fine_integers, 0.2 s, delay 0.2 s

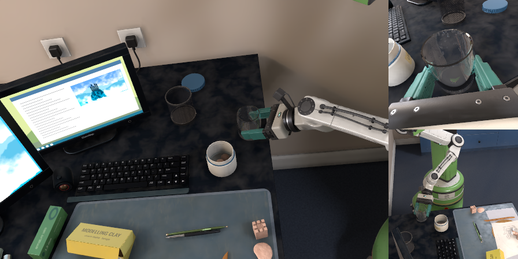R 600 347 38, 83 37 -42, 41 -91 1, 68. Camera 30 923 993, 55 -36 -75, -69 -71 -16
60042,34718,3784,-24246,-5201,-15464,6788

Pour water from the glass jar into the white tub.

60037,34718,3756,-24232,-5205,-15489,9388
